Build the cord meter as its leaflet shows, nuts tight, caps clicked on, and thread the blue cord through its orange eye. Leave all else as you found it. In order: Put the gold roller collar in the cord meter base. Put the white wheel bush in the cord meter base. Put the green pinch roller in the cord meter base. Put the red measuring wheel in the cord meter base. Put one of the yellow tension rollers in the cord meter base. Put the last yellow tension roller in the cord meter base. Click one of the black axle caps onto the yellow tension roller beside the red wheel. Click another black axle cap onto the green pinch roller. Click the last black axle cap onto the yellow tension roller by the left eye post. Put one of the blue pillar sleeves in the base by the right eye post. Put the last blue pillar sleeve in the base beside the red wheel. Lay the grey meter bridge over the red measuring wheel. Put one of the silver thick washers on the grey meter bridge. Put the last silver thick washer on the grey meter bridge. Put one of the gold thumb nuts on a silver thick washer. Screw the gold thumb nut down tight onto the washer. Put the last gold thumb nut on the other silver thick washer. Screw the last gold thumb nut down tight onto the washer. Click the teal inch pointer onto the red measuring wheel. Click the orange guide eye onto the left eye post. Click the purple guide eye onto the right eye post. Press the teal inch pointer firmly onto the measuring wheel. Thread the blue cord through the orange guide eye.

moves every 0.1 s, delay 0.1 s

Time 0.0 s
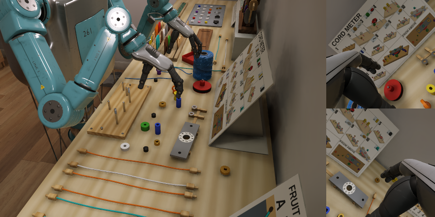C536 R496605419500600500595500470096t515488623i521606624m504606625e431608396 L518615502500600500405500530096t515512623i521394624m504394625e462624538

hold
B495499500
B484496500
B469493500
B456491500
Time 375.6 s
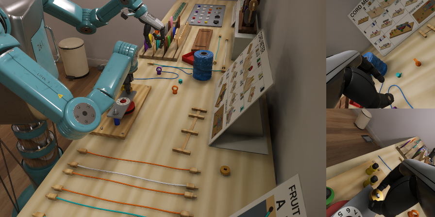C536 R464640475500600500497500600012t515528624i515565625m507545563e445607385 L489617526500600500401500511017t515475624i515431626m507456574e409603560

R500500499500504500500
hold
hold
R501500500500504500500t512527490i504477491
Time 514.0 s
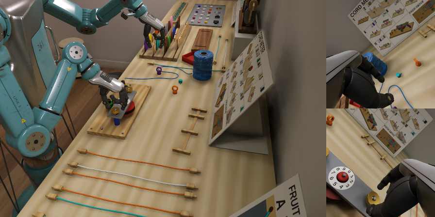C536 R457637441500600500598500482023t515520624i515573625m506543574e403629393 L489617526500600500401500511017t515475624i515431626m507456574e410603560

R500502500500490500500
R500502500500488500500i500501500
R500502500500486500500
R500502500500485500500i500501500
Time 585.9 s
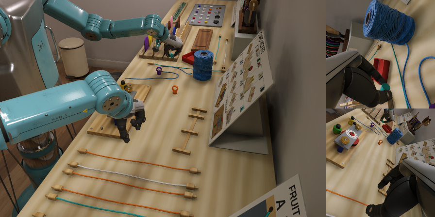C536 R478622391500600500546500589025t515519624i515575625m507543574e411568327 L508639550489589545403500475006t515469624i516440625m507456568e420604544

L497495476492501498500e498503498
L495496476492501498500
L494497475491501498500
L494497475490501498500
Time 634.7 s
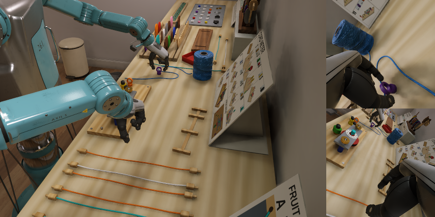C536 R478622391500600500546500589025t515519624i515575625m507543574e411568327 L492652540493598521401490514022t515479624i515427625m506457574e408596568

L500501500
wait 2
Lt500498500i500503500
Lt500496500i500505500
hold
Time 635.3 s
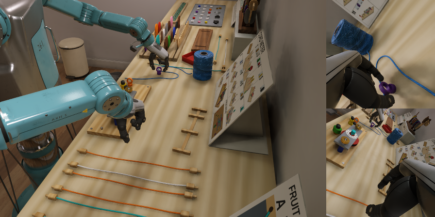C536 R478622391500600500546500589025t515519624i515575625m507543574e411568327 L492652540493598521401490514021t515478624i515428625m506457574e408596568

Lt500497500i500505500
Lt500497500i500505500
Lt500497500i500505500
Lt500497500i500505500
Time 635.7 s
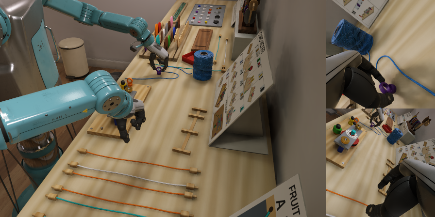C536 R478622391500600500546500589025t515519624i515575625m507543574e411568327 L492652540493598521401490514014t515474624i515434626m506457574e408596568

Lt500501500i500502499
L500501500t500496499i501505498m500500499
Lt500492498i501508498m500500497
Lt501490498i501508498
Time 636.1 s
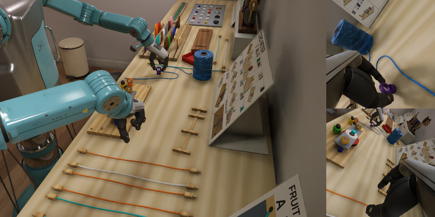C536 R478622391500600500546500589025t515519624i515575625m507543574e411568327 L492653540493598521401490514012t515474624i516437625m506457574e408596568

Lm500500497
Lt501490498m500500497
Lm500500497
Lm500500497
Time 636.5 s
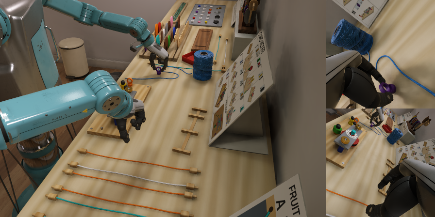C536 R478622391500600500546500589025t515519624i515575625m507543574e411568327 L492653540493598521401490514011t515473624i516437625m506456570e408596568

hold
Lm500500497
hold
Lm500500497
L501499500
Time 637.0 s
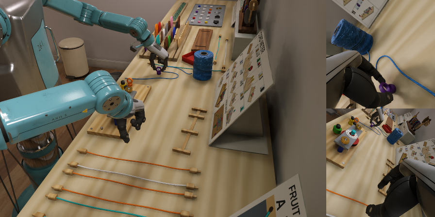C536 R478622391500600500546500589025t515519624i515575625m507543574e411568327 L492653540493598521401490514011t515473624i516437625m506456566e408596568

L501494500
L500488500m500499498
L500481499
L500476498e504489506
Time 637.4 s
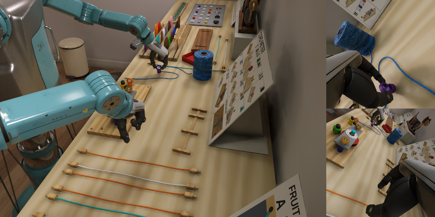C536 R478622391500600500546500589025t515519624i515575625m507543574e411568327 L492650540493598521401490514011t515473624i516437625m506456564e408596569

L499474495
L497475491
L495479483500501501500
L493484477
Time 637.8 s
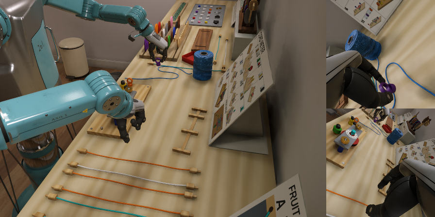C536 R478622391500600500546500589025t515519624i515575625m507543574e411568327 L491639537493598521401490514012t515473624i515437625m506455563e409592570

L491487473
L490488471500501501500
L490489471
L490490471500501501500
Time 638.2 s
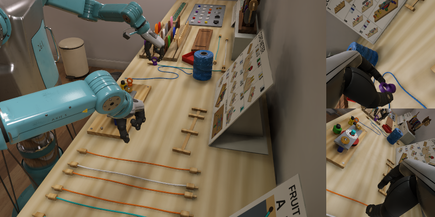C536 R478622391500600500546500589025t515519624i515575625m507543574e411568327 L488633526493598521402489515012t515473624i515437625m506455563e412592568

L489490472
L489490472501501502500
L489490471
L489491471
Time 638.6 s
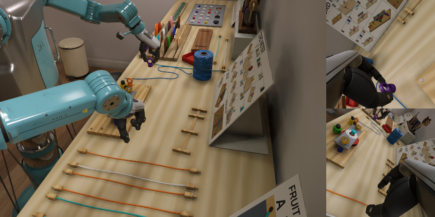C536 R478622391500600500546500589025t515519624i515575625m507543574e411568327 L483629514491597522402488516012t515473624i515437625m506455563e417593563

L488493471
L487496471500501501500e510501485
L487499470
L487500470
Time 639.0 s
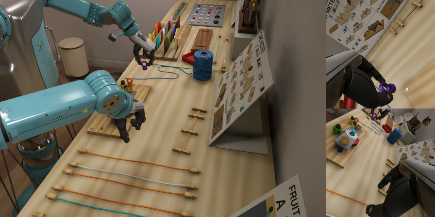C536 R478622391500600500546500589025t515519624i515575625m507543574e411568327 L478626501491597522402487517012t515473624i515437625m506455563e422594556

L486500470
L486500470500501501500
L487500470
L487499470500501500500
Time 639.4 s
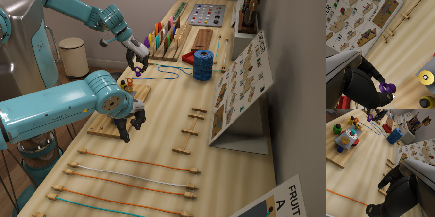C536 R478622391500600500546500589025t515519624i515575625m507543574e411568327 L473626490490597522403486518012t515473624i515437625m506455563e425596548

L486499470
L486499470500501500500e511496480
L486500471500501501500e515487483
L487500471e516482484
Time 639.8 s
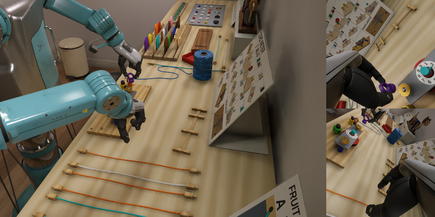C536 R478622391500600500546500589025t515519624i515575625m507543574e411568327 L467626475491597522403486519012t515473624i515437625m506455563e429597538

L487499471499501501500e515481482
L486499471e515481480
L486499471e514480478
L487499471500501500500e513479476
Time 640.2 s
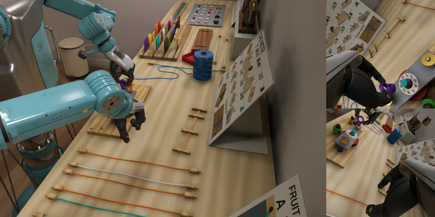C536 R478622391500600500546500589025t515519624i515575625m507543574e411568327 L461626463490597522403486520012t515473624i515437625m506455563e436589530

L487499471e511478474
L486499470500501501500e509478473
L486500470e506483472
L486502472e502493472
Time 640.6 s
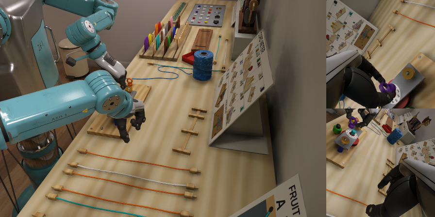C536 R478622391500600500546500589025t515519624i515575625m507543574e411568327 L456625450490597523403485521012t515473624i515437625m506455563e441580519

L485505473500501500500t502491498
L483508475e493511474
L482511477499501500500e491514477
L484514480e491513480
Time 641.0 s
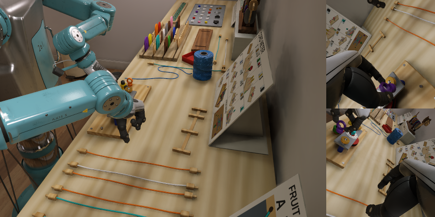C536 R478622391500600500546500589025t515519624i515575625m507543574e411568327 L449628439490597523404485522012t516473624i515437625m506455563e440580507

L488519485e489517486
L492524491e487523492
L496525497e487525498
L499523500e488523502
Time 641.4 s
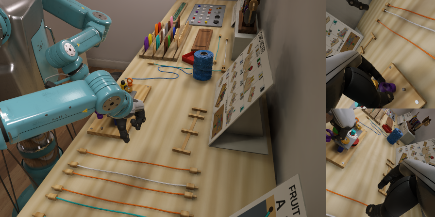C536 R478622391500600500546500589025t515519624i515575625m507543574e411568327 L444637433490597523404485523012t516472624i515437625m506455563e436587501

L501517501e491517502
L500511501e493511502
L500505501e496506501
hold
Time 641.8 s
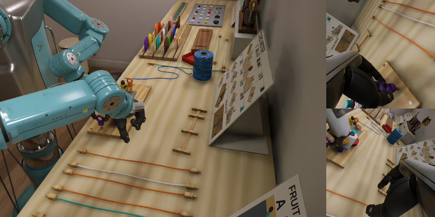C536 R478622391500600500546500589025t515519624i515575625m507543574e411568327 L444643433490597522404485523011t516472624i515437625m506455563e432595501

hold
hold
L500501500
Le497505499
L500503500500500501500
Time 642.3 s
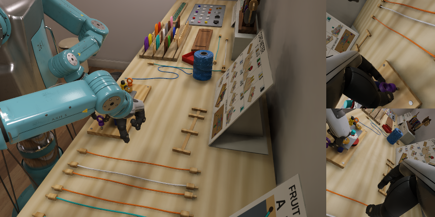C536 R478622391500600500546500589025t515519624i515575625m507543574e411568327 L445643433490597522404485523011t516472624i515437625m506455563e431595502

L500504500e494508499
L500504500500500501500t500491497e494507499
L499504500500500502500
L500504500
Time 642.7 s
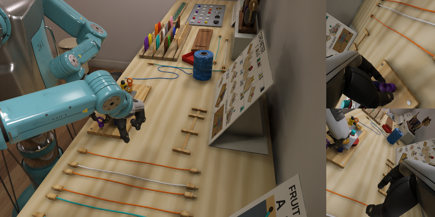C536 R478622391500600500546500589025t515519624i515575625m507543574e411568327 L444645433488597522404483523011t516472624i515437625m506455563e429598502

L500503500
L500502500500499500500
hold
hold
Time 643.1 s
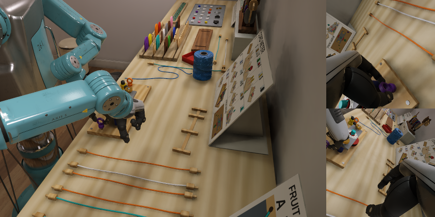C536 R478622391500600500546500589025t515519624i515575625m507543574e411568327 L444646433487597522404482522011t516472623i515437625m506455563e429599502

hold
Lt499490498i501509498
hold
L500501500t500489498i501510498
Li502511497
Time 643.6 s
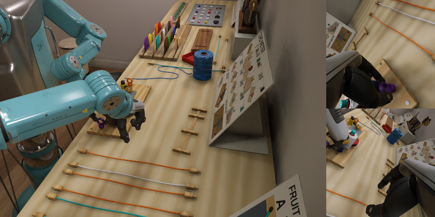C536 R478622391500600500546500589025t515519624i515575625m507543574e411568327 L444646433487597522404482522011t515472624i515436625m506455563e429599501

hold
L500501500
L500502500
hold
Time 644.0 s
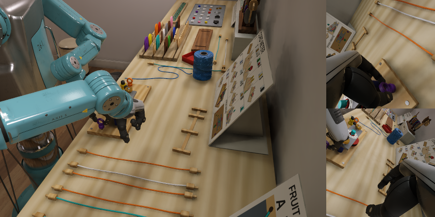C536 R478622391500600500546500589025t515519624i515575625m507543574e411568327 L444647433487597522404482522011t515472624i516437625m506455562e428599502

L500501500
L500501500
L500501500t502488497
L500501500
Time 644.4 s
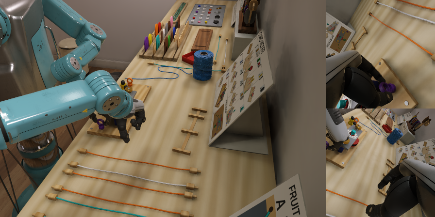C536 R478622391500600500546500589025t515519624i515575625m507543574e411568327 L444647433487597522404482522011t515472624i516437625m506455562e428599502

L500501500
L500501500
L500502500
hold
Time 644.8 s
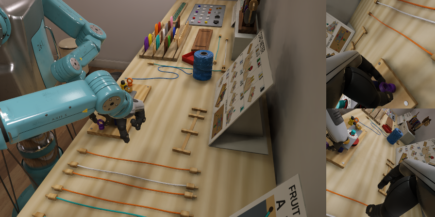C536 R478622391500600500546500589025t515519624i515575625m507543574e411568327 L444648433487597522404482522011t516472624i516437625m506455562e428600502

L500501500
L500501500e498504500
Le496507500
L500501500
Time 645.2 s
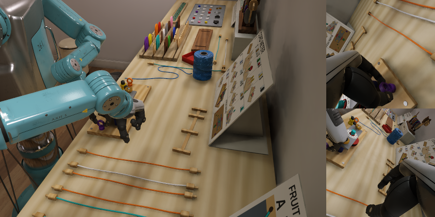C536 R478622391500600500546500589025t515519624i515575625m507543574e411568327 L444648433487597522404482522011t516472624i516437625m506455562e428600501

L500501500e496504500
Le496503500
L500501500
L500502500
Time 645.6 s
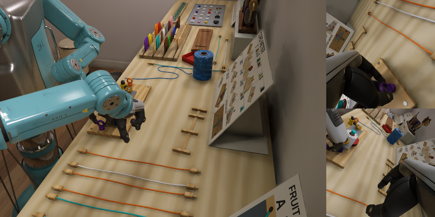C536 R478622391500600500546500589025t515519624i515575625m507543574e411568327 L444648433487597522404482522011t516472624i516437625m506455562e426602501

L500502500
L500502500
L500503500
hold
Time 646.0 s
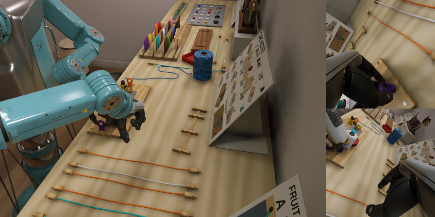C536 R478622391500600500546500589025t515519624i515575625m507543574e411568327 L444649433487597522404482522011t515472624i516437625m506455562e426602501

L500500500
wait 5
L500500500
hold
L501499500
hold
L500498500
hold
L500498500
hold
L500497500
hold
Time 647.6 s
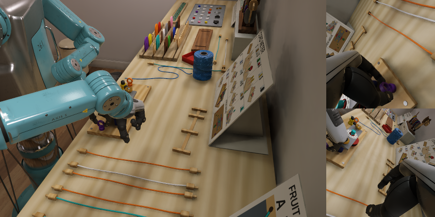C536 R478622391500600500546500589025t515519624i515575625m507543574e411568327 L444648433487597522404482522011t516472624i516436625m506455562e426602501

hold
hold
hold
hold
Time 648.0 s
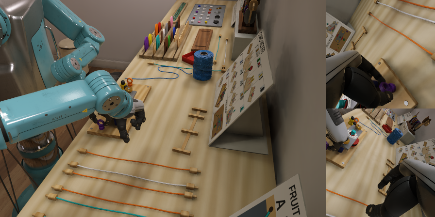C536 R478622391500600500546500589025t515519624i515575625m507543574e411568327 L444648433487597522404482522011t516472624i516436625m506455562e426602501

hold
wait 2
L500498500
L500497500
L500496500
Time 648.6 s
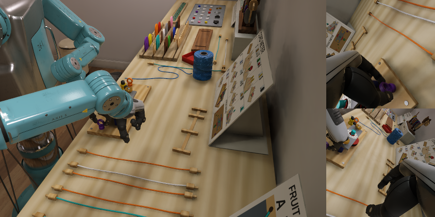C536 R478622391500600500546500589025t515519624i515575625m507543574e411568327 L444647433487597522404482522011t516472624i516436625m506455562e426602501

L500496500
hold
hold
hold
Lt501487496i501513496
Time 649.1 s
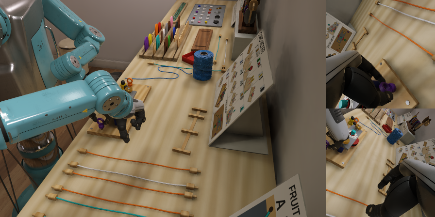C536 R478622391500600500546500589025t515519624i515575625m507543574e411568327 L444646433487597522404482522011t516472624i516436625m506455562e426602501

L500501500t501486496
Li502513496
L500502500
L500502500
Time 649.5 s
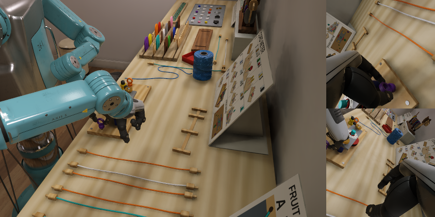C536 R478622391500600500546500589025t515519624i515575625m507543574e411568327 L444646433487597522404482522010t516471624i515436625m506455562e426602501

hold
L500501500
L500502500
hold
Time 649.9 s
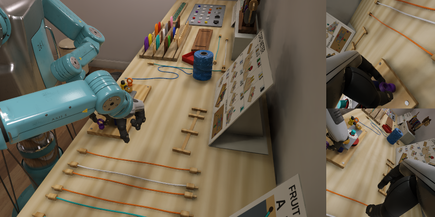C536 R478622391500600500546500589025t515519624i515575625m507543574e411568327 L444647433487597522404482522010t516471624i515436625m506455562e426602501

hold
L500501500
L500502500
hold
L500501500
